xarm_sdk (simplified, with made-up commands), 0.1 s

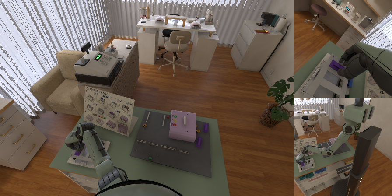R 593 360 100, 1 -1 -100, 35 94 -1, 21, tips 20 36 149, 30 76 149, 8 76 150, -13 49 80. Base. Camera 110 -13 990, 69 -11 -72, -16 -99 0
arm.set_servo_cartesian([593.3, 359.5, 99.9, -179.6, 0.5, 159.5])
arm.set_gripper_position(155)
arm.move_thumb(19.5, 35.9, 148.7)
arm.move_index(30.3, 75.9, 149.5)
arm.move_middle(7.7, 76.1, 149.6)
arm.move_ring(-13.3, 48.5, 79.7)
base.move(0.0, 0.0, 0.0)

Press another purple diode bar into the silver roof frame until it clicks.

arm.set_servo_cartesian([594.4, 360.4, 106.8, -179.5, 0.5, 159.5])
arm.set_gripper_position(159)
arm.move_thumb(19.6, 35.5, 148.7)
arm.move_index(30.4, 76.0, 149.5)
arm.move_middle(8.5, 75.4, 149.7)
arm.move_ring(-13.3, 48.5, 79.8)
base.move(0.1, 0.0, 0.0)
